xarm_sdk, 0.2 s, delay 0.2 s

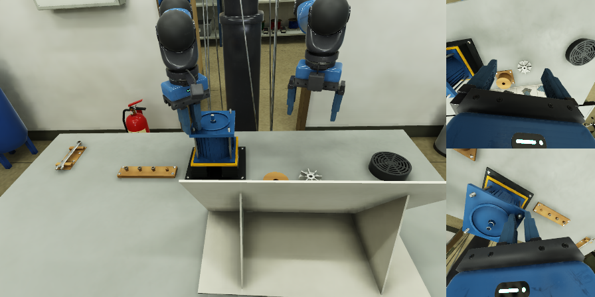R 506 -130 165, 0 0 -100, 61 -79 0, 19. L 460 171 169, 0 0 -100, 34 94 0, 94. Camera 1042 -4 525, -78 -7 -63, -5 100 -6
right.set_servo_cartesian([505.7, -130.0, 164.8, 179.8, 0.1, 37.5])
right.set_gripper_position(173)
left.set_servo_cartesian([460.0, 170.6, 168.9, -180.0, 0.0, 160.3])
left.set_gripper_position(850)

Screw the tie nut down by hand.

right.set_servo_cartesian([505.0, -130.8, 170.1, 180.2, -0.2, 45.5])
right.set_gripper_position(146)
left.set_servo_cartesian([459.6, 170.8, 169.1, -179.9, 0.0, 160.3])
